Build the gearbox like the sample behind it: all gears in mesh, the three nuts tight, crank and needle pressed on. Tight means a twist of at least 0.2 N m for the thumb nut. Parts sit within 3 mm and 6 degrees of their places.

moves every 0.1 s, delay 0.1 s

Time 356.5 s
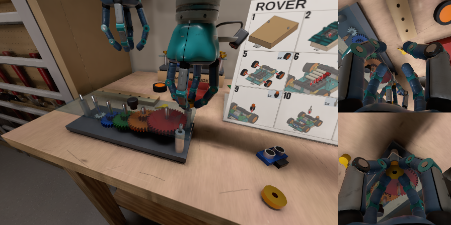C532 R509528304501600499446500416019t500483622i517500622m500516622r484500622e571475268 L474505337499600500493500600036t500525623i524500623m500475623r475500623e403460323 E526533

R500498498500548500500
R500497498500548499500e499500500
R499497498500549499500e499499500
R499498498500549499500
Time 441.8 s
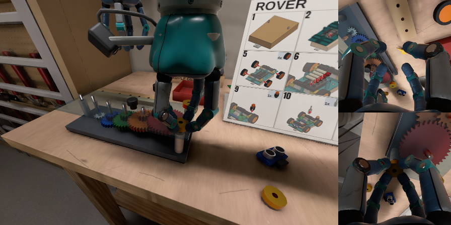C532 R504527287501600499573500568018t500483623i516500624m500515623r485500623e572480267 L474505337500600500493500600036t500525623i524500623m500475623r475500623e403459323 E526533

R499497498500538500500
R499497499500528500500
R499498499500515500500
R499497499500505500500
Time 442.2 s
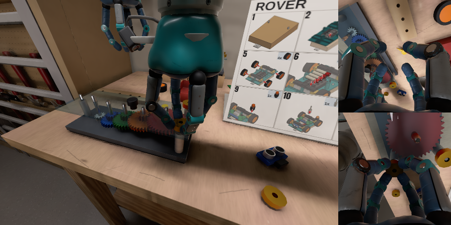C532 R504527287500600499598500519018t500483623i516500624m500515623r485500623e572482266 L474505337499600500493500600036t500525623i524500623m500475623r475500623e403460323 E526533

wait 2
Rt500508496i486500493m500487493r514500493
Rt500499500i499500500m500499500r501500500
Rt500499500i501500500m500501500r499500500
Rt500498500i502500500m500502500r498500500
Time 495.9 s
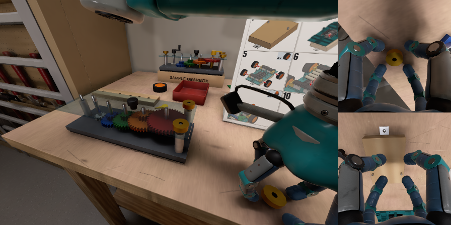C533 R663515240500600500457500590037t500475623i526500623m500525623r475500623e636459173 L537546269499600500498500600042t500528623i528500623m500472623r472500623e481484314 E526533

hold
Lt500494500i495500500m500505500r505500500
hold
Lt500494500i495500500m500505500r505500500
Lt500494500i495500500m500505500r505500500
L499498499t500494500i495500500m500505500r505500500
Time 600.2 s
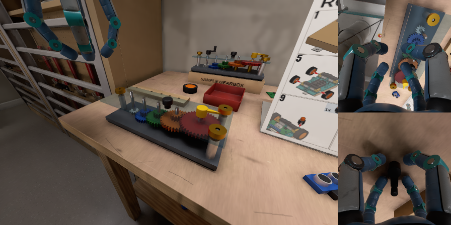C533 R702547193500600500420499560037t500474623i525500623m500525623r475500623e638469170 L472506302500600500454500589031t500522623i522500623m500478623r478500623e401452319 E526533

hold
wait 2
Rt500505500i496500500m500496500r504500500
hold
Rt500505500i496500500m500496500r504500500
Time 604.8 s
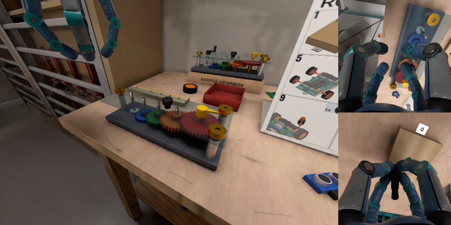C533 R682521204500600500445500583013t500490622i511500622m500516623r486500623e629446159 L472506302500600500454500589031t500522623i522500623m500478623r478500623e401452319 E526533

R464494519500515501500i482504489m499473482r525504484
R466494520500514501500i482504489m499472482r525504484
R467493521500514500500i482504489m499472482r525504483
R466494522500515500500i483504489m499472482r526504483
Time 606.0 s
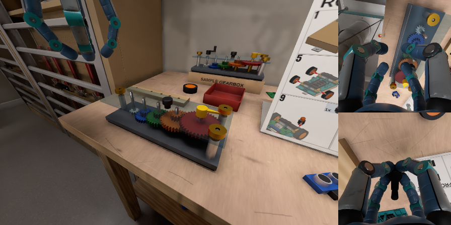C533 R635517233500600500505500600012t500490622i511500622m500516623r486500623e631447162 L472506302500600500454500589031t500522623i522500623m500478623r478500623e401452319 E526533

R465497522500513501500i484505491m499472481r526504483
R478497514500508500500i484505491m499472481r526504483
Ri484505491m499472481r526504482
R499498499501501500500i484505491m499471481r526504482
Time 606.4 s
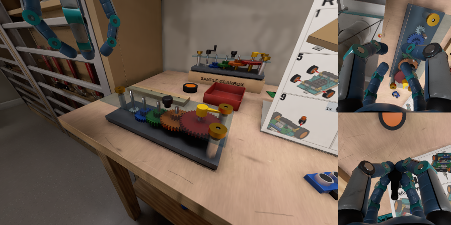C533 R621516241500600500522500598012t500490622i511500622m500516622r486500623e636454171 L472505302500600500454500589031t500522623i522500623m500478623r478500623e401452319 E526533

Ri484505491m499471481r526504483
Ri484505491m499471481r526505483
R498499501500501500500i484505491m498471480r526505482
R483499509500506500500i484505491m498471480r526505482
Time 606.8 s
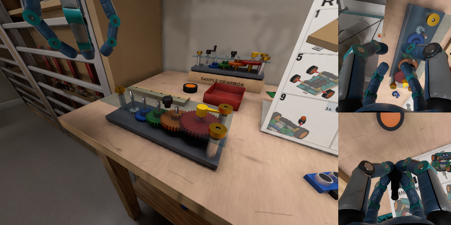C533 R620516241500600501523499597012t500490622i511500622m500516623r486500622e636454171 L472505302500600500454500589031t500522623i522500623m500478623r478500623e401452319 E526533

R467499518500511500500i485505491m498471480r526505482
R461498522500513500500i485505491m498471480r526505482
R461497523500513500500i484505491m498471480r526505482
R462497523500514500500i484505491m498470479r527505482
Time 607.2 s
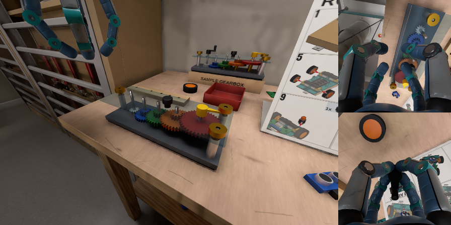C533 R609516248500600500536500593012t500490622i511500622m500516622r486500622e640461182 L472505302500600500454500589031t500522623i522500623m500478623r478500623e401452319 E526533

R461498524500514500500i483506490m498469478r528505481
R462498523500514501500i483506490m498469478r528505481
R463497522500514501500t500516490i482506490m499468477r529505480
R464497522500515500500i482506489m499468476r529505479
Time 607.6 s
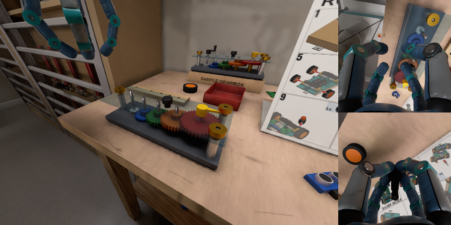C533 R592516258500600500554500584012t500490622i511500622m500516622r486500622e640469204 L472505302500600500454500589031t500522623i522500623m500478623r478500623e401452319 E526533

R464496523500515500500i481506488m498468476r530505478
R463496524500514500500t499517489i481506488m498468476r530505478
R462497525501514500500i481506488m498469477r530505477
R462498525501515500500i481506489m498469478r530505478
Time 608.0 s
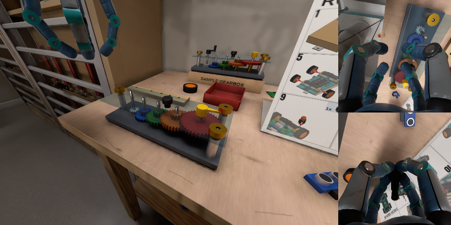C533 R576515268500600500571500570012t500491622i511500622m500516622r486500622e633472225 L472505302500600500454500589031t500522623i522500623m500478623r478500623e401452319 E526533

R462499523500515500500i481506489m498469478r530505478
R461498523500515500500i481506489m498469478r530505478
R460497524501514501500i482506488m498468477r530505477
R462497525501514501500i482506488m498468477r530505477
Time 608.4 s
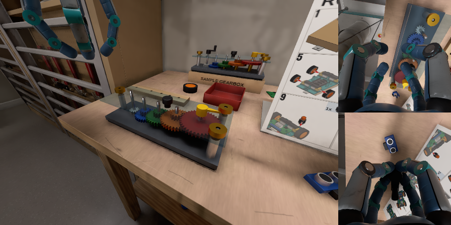C533 R559515279500600500585500552012t500491622i511500622m500516622r486500622e621473243 L472505302500600500454500589031t500522623i522500623m500478623r478500623e401452319 E526533

R464497525500514500500t499516490i482506489m498469478r530505478
R466497525500514500500i482506489m498469477r531505477
R468497526501514500500i482507489m498468477r531505477
R470498526501514500500i482507489m498468477r531506477
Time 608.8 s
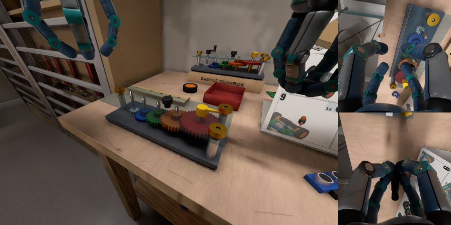C533 R543514290500600499594500533012t500491622i511500622m500516622r486500622e606472256 L471505302500600500454500589031t500522623i522500623m500478623r478500623e401452319 E526533

R472500526501513500500i482507490m498469478r530506478
R474500527501512500500t499516490i482507489m498469477r530506477
R476500527500512500500t499516490i482507489m498469477r531506477
R475500527500513501500t499516490i482507489m498469477r531506477
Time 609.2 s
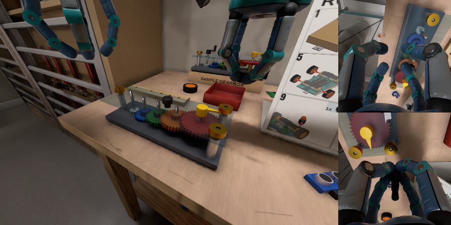C533 R531515302500600500599500513012t500491622i511500622m500516622r486500622e592471264 L472505302500600500454500589031t500522623i522500623m500478623r478500623e401452319 E526533

R475501527501512500500t499517489i480507488m498467475r532506475
R477501525501510500500t499518488i479507486m498466473r533505473
R481500521501509500500i478507485m498465472r534505473
R488499514501506500500i478507485m498465472r533506474
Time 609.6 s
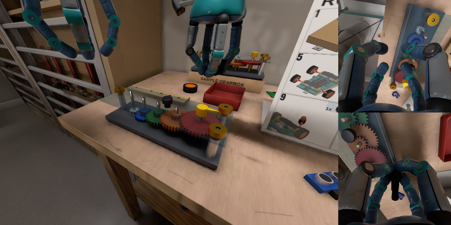C533 R520516314500600499600500496011t500491622i511500622m500516622r486500622e576470269 L471505302500600500454500589031t500522623i522500623m500478623r478500623e401452319 E526533

R493499507501503500500i479507486m498465472r533506474
R497498502i479507486m498465472r533506474
R499498500t499518488i479507486m498465472r533506474
R500498500500500500500t499518488i479507486m498465472r533506474
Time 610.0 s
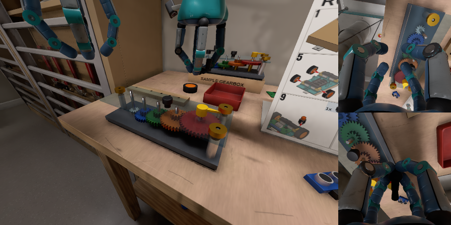C533 R517516318500600500599500489011t500491622i511500622m500516622r486500622e570470270 L472505302500600500454500589031t500522623i522500623m500478623r478500623e401452319 E526533

Rt499518488i479507486m498465472r533506474
R499498499t499518488i479507486m498465472r533506474
Rt499518488i479508487m498465472r533506474
Rt499518488i479508487m498465472r533506474
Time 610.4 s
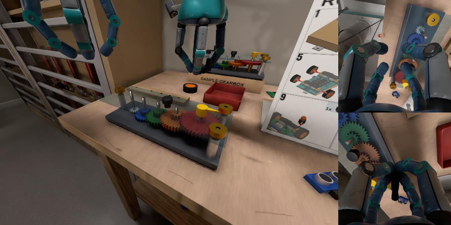C533 R517516318500600500599500489011t500491622i511500622m500516622r486500622e570470270 L472505302500600500454500589031t500522623i522500623m500478623r478500623e401452319 E526533

Rt499518488i479508487m498465472r533506474 B500500504
Rt499518488i479508487m498465472r533506474 B500500515
Rt499518488i479508487m498465472r533506474 B500500532
R498498498t499517488i479508487m498465472r533507474 L498498498 B500501548
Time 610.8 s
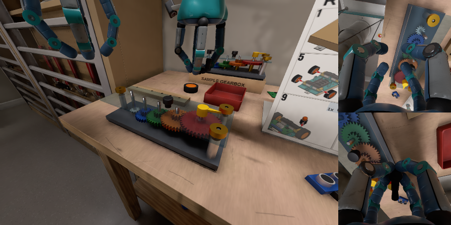C533 R516516319500600500600500490011t500491622i511500622m500516622r486500622e569470270 L471505302500600500453500588031t500522623i522500623m500478623r478500623e400452318 E526533

Rt499517488i479508486m498465471r533507474 B500502558
Rt499517488i479508486m498465471r533507474 L499499500 B500504565
R500499500t499517489i479508487m498465472r533507474 B501506569
Rt499517489i480508487m498465472r533507474 B500508565
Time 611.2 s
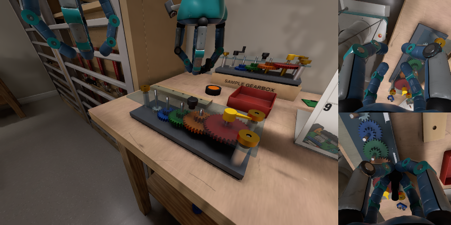C533 R510515315500600500600500492011t500491622i510500622m500516622r486500622e565469268 L465504298500600500451500587031t500522623i522500623m500478623r478500623e394451313 E526533

Rt499517489i480508487m498465472r533507474 B500511557
Rt499517489i480508487m498465472r533507474 B500513549
Rt499517489i480508487m498465472r533507474 B501515537
Rt499517489i480508487m498465472r533507474 B502517521
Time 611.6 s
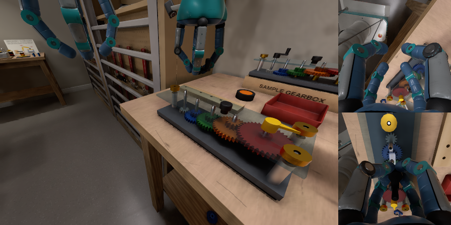C533 R511513319500600500600500491011t500491622i510500622m500516622r486500622e565467272 L466502302500600500452500588031t500522623i522500623m500478623r478500623e395449318 E526533

Rt499517489i480508487m498465472r533507474
Rt499517489i480508487m498465472r533507474
Rt499517489i480508487m498465471r533508474 L500498499
R500498499t499517489i480508487m498465471r533508474
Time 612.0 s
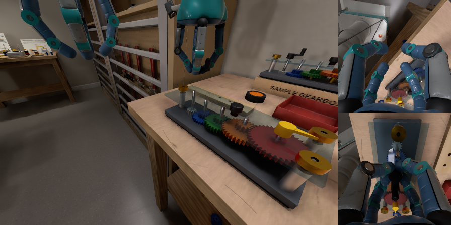C533 R515516317500600500599500489011t500491622i510500622m500516622r486500622e568469268 L470504301500600500455500589031t500522623i522500623m500478623r478500623e400451318 E526533

Rt499517489i480508487m498465471r533508474
Rt499517489i480508487m498465471r533508474
Rt499517489i480508487m498465471r533508474
Rt499517489i480508487m498465471r533508474
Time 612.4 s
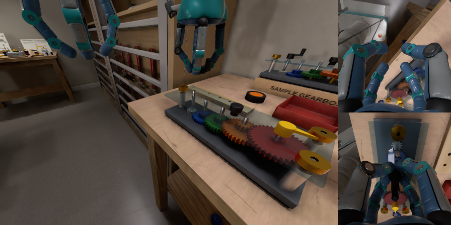C533 R515516317500600500599500489011t500491622i510500622m500516622r486500622e568469268 L470504301500600500454500589031t500522623i522500623m500478623r478500623e400451318 E526533

Rt499517489i480508487m498465471r533508474
Rt499517489i480508487m498465471r533508474
Rt499516489i480507487m498465471r533508474 B500500500 E491499
Rt499516489i480507487m498465471r533508473 E467498
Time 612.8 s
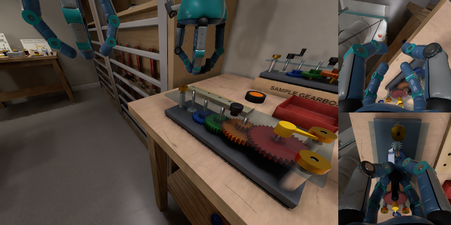C533 R516516317500600500599500489011t500491622i510500622m500516622r486500622e568469268 L470504301500600500455500589031t500522623i522500623m500478623r478500623e400451318 E526533

Rt499516489i480507487m498465471r533508473 E435496
Rt499516489i480507487m498465471r533508473 E408494
R501500501t499516489i480507487m498465471r533509473 E397493
Rt499516489i480507487m497465471r533509473 L500499499 E408494
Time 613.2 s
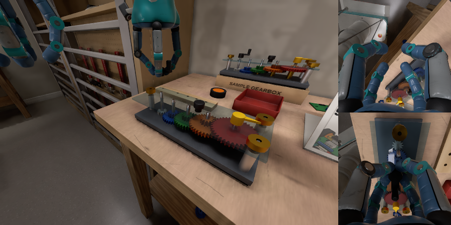C532 R499516318500600500599500511011t500491622i510500622m500516622r486500622e561470281 L458505292500600500436500577031t500522623i522500623m500478623r478500623e386452293 E510532

Rt499516490i480507487m497465471r533509474 E437496
Rt499516490i480507487m497465471r533509474
Rt499516490i480507487m497465471r533509474
Rt499516489i480507487m497465471r533509473
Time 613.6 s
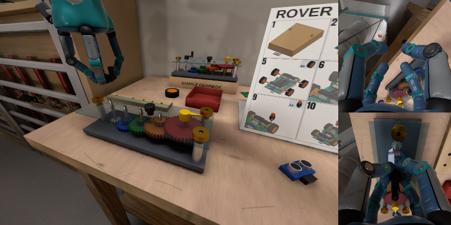C531 R465516312500600500591500541011t500491622i511500622m500516622r486500622e535470297 L434505275500600500415500553031t500522623i522500623m500478623r478500623e365452254 E494531

Rt499516489i480507487m497465471r533509473
Rt499516490i480507488m497465471r533509474
Rt499516490i480507488m497465471r533509474
Rt499516490i480507488m497465471r533509474
